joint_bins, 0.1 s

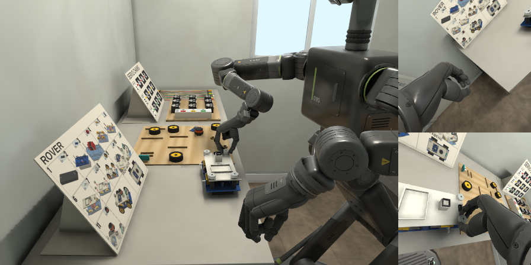R joints 82 34 -103 134 47 -109 134, 346 -140 82, 0 1 -100, 82 -58 0, 16, tips 14 31 124, 24 62 125, 6 62 125, -10 43 56, -22 42 51. L joints 119 85 -124 111 90 -47 0, 428 383 151, 0 0 -100, -91 42 0, 5, tips 15 -37 124, 24 -56 125, 6 -57 125, -10 -40 66, -22 -39 60. Torso joints 337. Base. Camera 641 809 551, -18 -91 -38, -98 20 0

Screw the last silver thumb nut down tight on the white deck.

134 124 123 124 138 129 142 4 128 128 128 128 128 128 128 128 128 128 128 128 128 128 128 128 128 128 128 128 128 128 14 128 128 128 128 128 128 128 128 128 128 128 128 128 128 128 128 128 128 128
